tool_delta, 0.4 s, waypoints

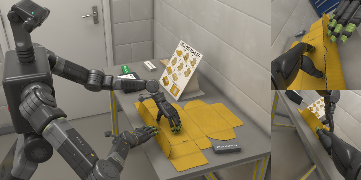R 2 992 1143, 18 94 28, 50 -33 80, 29, tips 56 104 74, 27 143 97, 4 153 102, -18 145 97, -40 123 85. L 130 987 1276, 2 100 -1, -67 2 74, 96, tips 16 11 123, 21 -106 124, 4 -108 125, -13 -107 122, -28 -104 102. Base. Camera 1802, -1 51 86, 100 3 0

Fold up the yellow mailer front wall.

R518456485499501500501t500501500i500500500m500500500r499501498l500500500 L502505513495502500500t501496501m500505503 B500500500
